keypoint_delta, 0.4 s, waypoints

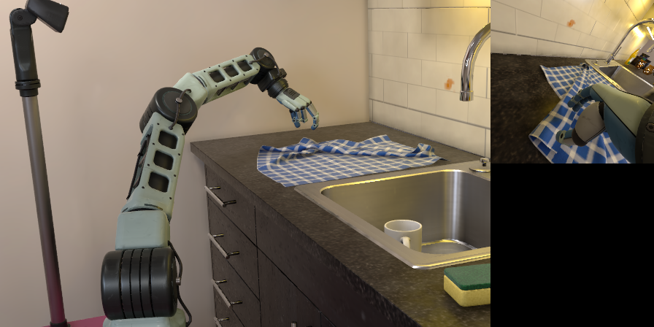R 154 353 1923, 22 95 22, 77 -3 -64, 44, tips 13 11 104, 20 67 105, 5 68 105, -8 34 55, -18 33 50. Camera 1328, -1 23 97, 100 6 0

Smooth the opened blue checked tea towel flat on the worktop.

R509521510493508468474507485t500508500i500495500m500495500r500500500l500500500
